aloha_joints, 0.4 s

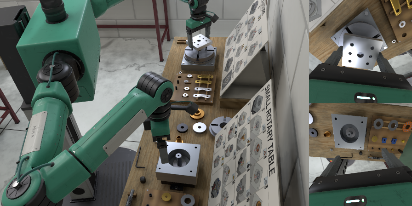R joints 88 90 -73 131 -80 101 -138, 378 -422 202, 0 0 -100, 0 -100 0, 110. L joints 89 49 -90 104 -91 90 -5, 579 245 116, 0 0 -100, -87 -50 0, 88. Torso joints 632. Base. Camera 410 -1024 906, -5 74 -67, 99 -4 -12
[1.559, 0.853, -1.572, 1.817, -1.583, 1.564, -0.081, 0.80, 1.532, 1.564, -1.276, 2.283, -1.402, 1.764, -2.406, 1.00, 0.632, 0.000, 0.000, 0.000]

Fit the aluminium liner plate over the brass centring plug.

[1.547, 0.851, -1.577, 1.817, -1.595, 1.552, -0.079, 0.71, 1.532, 1.564, -1.276, 2.284, -1.403, 1.763, -2.406, 1.00, 0.632, 0.000, 0.000, 0.000]
